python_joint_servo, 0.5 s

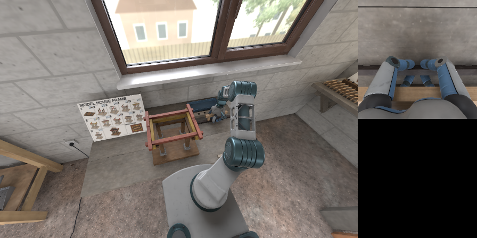R joints 63 -42 59 82 0 40 -66, 555 -314 19, 0 0 -100, 71 70 0, 28, tips 0 -23 157, 24 0 157, 0 24 158, -24 0 157. Torso joints 581. Base. Head -14 52. Camera 13 144 827, 60 -15 -78, -25 -97 0
arm.servo_j([1.104, -0.727, 1.023, 1.429, -0.002, 0.692, -1.154])
arm.gripper.move(0.028)
arm.move_thumb(0.000, -0.023, 0.157)
arm.move_index(0.024, 0.000, 0.157)
arm.move_middle(0.000, 0.024, 0.158)
arm.move_ring(-0.024, 0.000, 0.157)
torso.move(0.581)
base.move(0.000, 0.000, 0.000)
head.move(-0.251, 0.902)

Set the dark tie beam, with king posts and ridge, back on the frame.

arm.servo_j([1.105, -0.731, 1.003, 1.439, -0.002, 0.702, -1.152])
arm.gripper.move(0.011)
arm.move_thumb(0.000, -0.013, 0.153)
arm.move_index(0.009, 0.000, 0.151)
arm.move_middle(0.000, 0.008, 0.150)
arm.move_ring(-0.009, 0.000, 0.150)
head.move(-0.253, 0.901)
